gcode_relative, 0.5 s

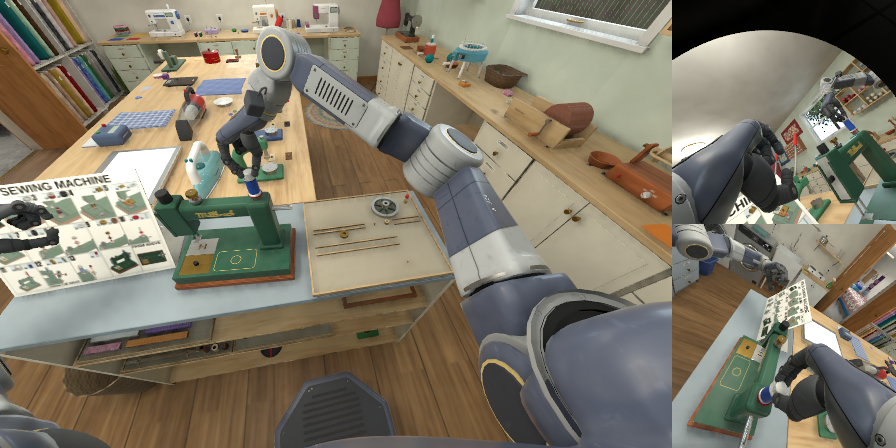R 551 98 318, -6 2 -100, 26 97 1, 13, tips 15 32 124, 23 60 125, 7 61 125, -10 43 56, -22 42 51. L 516 485 272, 46 -79 -41, -23 34 -91, 12, tips 17 -28 106, 17 -66 108, 6 -43 74, -10 -40 66, -21 -39 59. Base. Head -11 50. Camera 110 -13 624, 63 -13 -77, -20 -98 0

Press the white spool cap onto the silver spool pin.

T1 G91 G1 X-0.7 Y0.1 Z4.9 A0.0 B0.0 C0.0 S0.3
T2 G91 G1 X0.2 Y0.3 Z-0.1
